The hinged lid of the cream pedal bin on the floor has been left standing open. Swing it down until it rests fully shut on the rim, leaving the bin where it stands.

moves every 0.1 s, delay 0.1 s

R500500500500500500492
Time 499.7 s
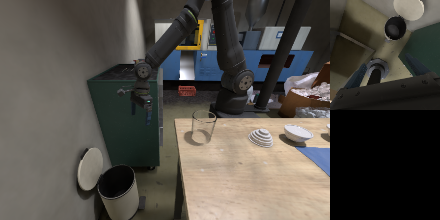C528 R466579382486599492430496571110

R495503500499498501500
R487508500498496502474
R477513500497493503500
R468519500496490505467
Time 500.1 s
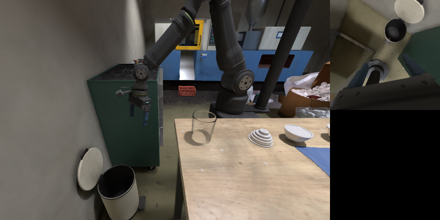C528 R462581382485598490427496568087

R461522501495489507500
R456524501495488508480
R455523501495487509500
R455523501496487509489
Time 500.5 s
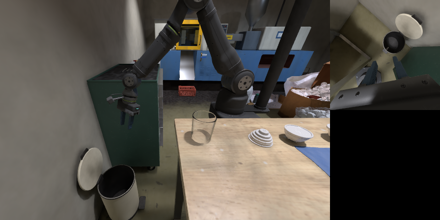C528 R445591382478595480417493555045

R454524501497487509500
R454524502498487510500
R453523502499488511500
R453523502500488511500
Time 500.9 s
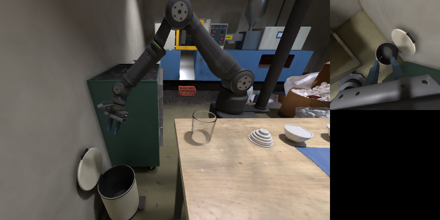C528 R425602383470591471409483538034

R453524502501488511500
R454524502502488511500
R456524502503488510500
R455526502504488511500
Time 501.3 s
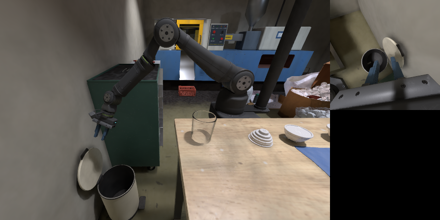C528 R405612383462586466408468521034

R459527501504489511500
R465527501504490510500
R472525501504492508500
R482519500503495506500
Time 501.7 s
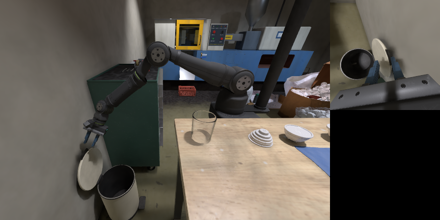C528 R388624384456583465411454503034

R490512500502497504500
R497504500
hold
hold
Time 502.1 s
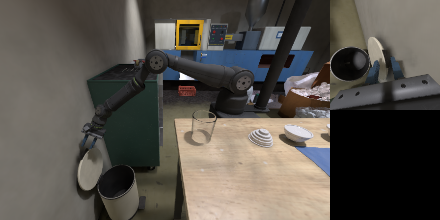C528 R385628384454581465413450498034

R499501499
R497507500
R494514501
R490519501
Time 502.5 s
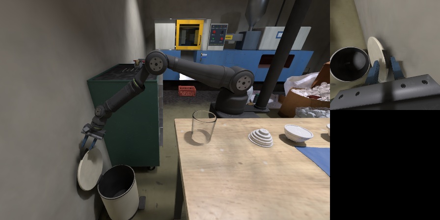C528 R384630384454581465413450499034

R489521500500499500500
R491519500
R492515500
R495511500
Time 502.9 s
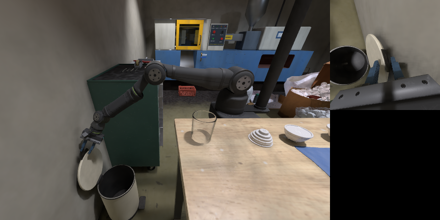C528 R380639384454582465413450498034

R499509500
R505506500
R513503500
R521501500
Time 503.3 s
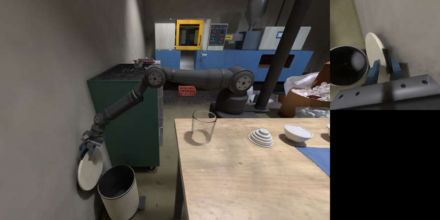C528 R380642384454581465413450498034

R528502500
R533502500
R537502500500500500500
R537503500
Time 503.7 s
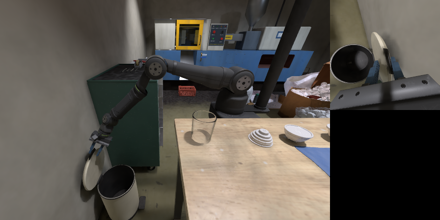C528 R393642384453581465414450498034

R535506501500500500512
R531509501500500501500
R530512501500500501528
R529516500500500501500
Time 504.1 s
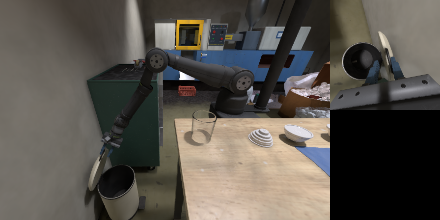C528 R408646385452581465414448499037

R530521500500500501530
R530525500500500501500
R527527500500500501515
R524530500500499502500
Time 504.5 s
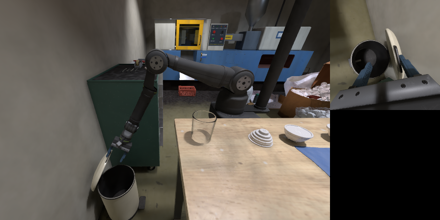C528 R419653385451580465415447499078

R522532500500499502516
R519534500500500501500
R516536500
R515538500500500501500
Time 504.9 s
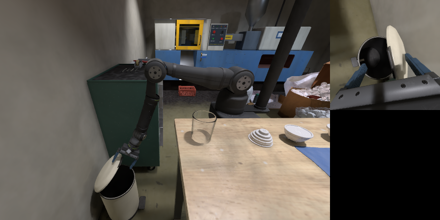C528 R430669385449579465416445498110

R516542501500500501500
R512541501500500501500
R510540500
R506533500
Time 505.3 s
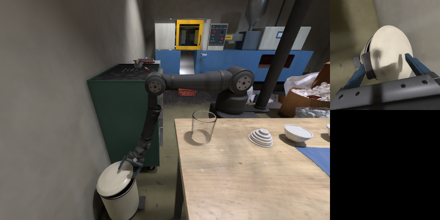C528 R436687385449578465417444498110

R504528500
R502520500
R501516500
R500512500
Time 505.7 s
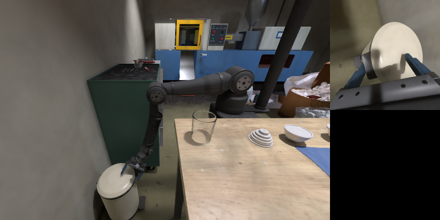C528 R437699385448578465417444498110

R500510500
R500505500
hold
hold
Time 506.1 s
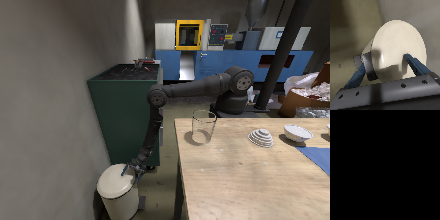C528 R437702385448578465417444498110

R506498501
R511495501500501500500
R515488501500501499500
R517479500500500497500
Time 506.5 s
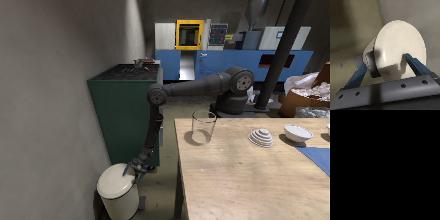C528 R440700385448578465417444499110

R519469500500500496500
R519462500500500495500
R518460500500500494500
R515462500500500495500
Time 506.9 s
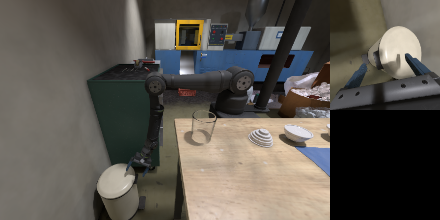C528 R448686386453581465414450499110

R511471499500499496500
R507482499500499497500
R503492500
hold
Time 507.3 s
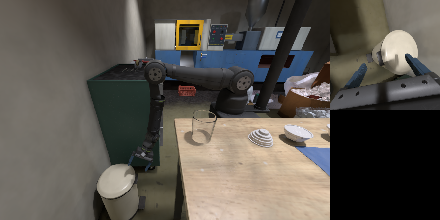C528 R453675386457584465411454498110

R500500500
hold
hold
hold
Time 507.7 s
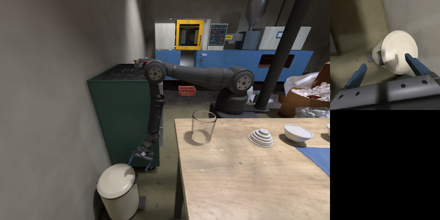C528 R453675386458584465411454498110

hold
hold
hold
hold
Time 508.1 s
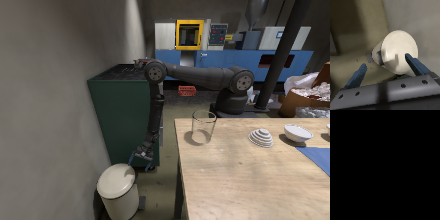C528 R453675386458584465411454498110

done
